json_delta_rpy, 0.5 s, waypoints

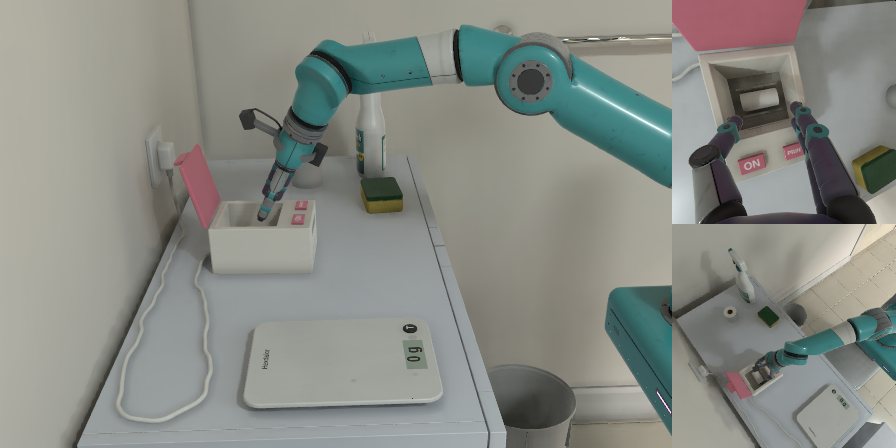R 647 -237 904, 41 -32 -86, -22 -94 24, 50, tips 0 -51 122, 10 13 131, -10 14 132. Camera 549 817 1320, 0 -91 -41, -100 1 -3

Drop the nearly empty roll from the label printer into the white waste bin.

{"arm": {"position": {"x": 18.9, "y": -7.0, "z": -39.6}, "rotation": {"roll": 0.0, "pitch": -0.2, "yaw": 0.1}, "thumb": {"thumb_x": 0.0, "thumb_y": -0.5, "thumb_z": -0.1}, "index": {"index_x": 0.0, "index_y": -1.2, "index_z": -0.5}, "middle": {"middle_x": 0.0, "middle_y": -1.3, "middle_z": -0.2}}}
